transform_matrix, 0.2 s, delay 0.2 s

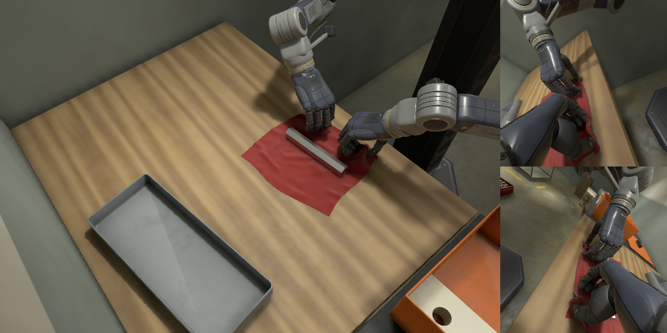R 421 -52 835, 0 0 -100, 8 100 0, 29, tips 15 21 125, 21 65 125, 4 67 125, -13 62 122, -28 67 109. L 401 79 836, -1 1 -100, -30 95 1, 28, tips 15 -22 125, 21 -65 125, 4 -65 125, -12 -64 122, -27 -65 109. Base. Camera 927 405 1574, -32 -49 -81, -80 60 -5
right matrix: -0.997 0.082 -0.002 0.421 0.082 0.997 0.002 -0.052 0.002 0.001 -1.000 0.835; gripper: 0.029; thumb: 0.015 0.021 0.125; index: 0.021 0.065 0.125; middle: 0.004 0.067 0.125; ring: -0.013 0.062 0.122; little: -0.028 0.067 0.109
left matrix: -0.954 -0.301 -0.006 0.401 -0.301 0.954 0.008 0.079 0.003 0.009 -1.000 0.836; gripper: 0.028; thumb: 0.015 -0.022 0.125; index: 0.021 -0.065 0.125; middle: 0.004 -0.065 0.125; ring: -0.012 -0.064 0.122; little: -0.027 -0.065 0.109
base: 0.000 0.000 0.000

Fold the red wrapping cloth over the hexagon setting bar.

right matrix: -0.997 0.082 -0.004 0.422 0.082 0.997 0.007 -0.044 0.005 0.006 -1.000 0.832; gripper: 0.014; thumb: 0.015 0.030 0.125; index: 0.021 0.057 0.125; middle: 0.004 0.060 0.126; ring: -0.013 0.052 0.122; little: -0.027 0.058 0.109
left matrix: -0.953 -0.302 -0.004 0.404 -0.302 0.953 0.003 0.072 0.003 0.004 -1.000 0.833; gripper: 0.016; thumb: 0.015 -0.026 0.124; index: 0.021 -0.057 0.125; middle: 0.004 -0.057 0.125; ring: -0.012 -0.056 0.122; little: -0.028 -0.057 0.109
